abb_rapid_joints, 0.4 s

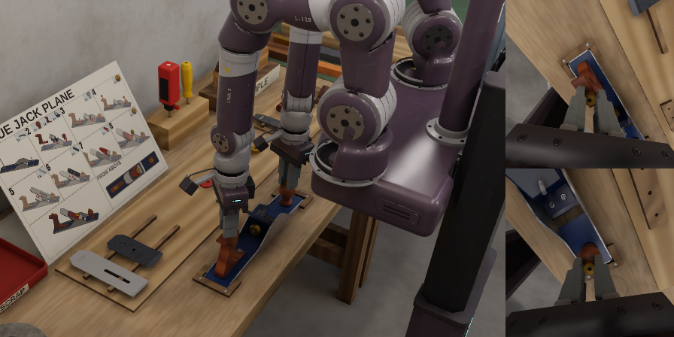R joints -31 22 75 82 90 0 49, 281 -59 923, 1 1 -100, 95 -32 0, 17. L joints 4 4 80 94 -10 3 -127, 282 205 972, 0 1 -100, 73 -68 -1, 17. Torso joints 900. Base. Camera -217 1038 1836, 38 -71 -59, -86 -51 5
T_ROB_R: MoveAbsJ [-30.5,21.6,75.3,82.2,90.0,0.2,49.4], vmax, fine, tool0;
T_ROB_R: g_MoveTo 16.9;
T_ROB_L: MoveAbsJ [3.8,3.7,80.0,93.6,-9.6,2.6,-127.5], vmax, fine, tool0;
T_ROB_L: g_MoveTo 16.7;
Set_torso [900.2];
Set_base [0.0,0.0,0.0];

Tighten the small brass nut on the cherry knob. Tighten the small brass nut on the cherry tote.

T_ROB_R: MoveAbsJ [-30.6,23.5,71.4,85.0,86.5,-0.2,55.8], vmax, fine, tool0;
T_ROB_R: g_MoveTo 7.6;
T_ROB_L: MoveAbsJ [3.8,-1.4,84.6,91.2,1.5,5.2,-141.6], vmax, fine, tool0;
T_ROB_L: g_MoveTo 7.6;
Set_torso [897.4];
Set_base [0.1,0.1,0.0];
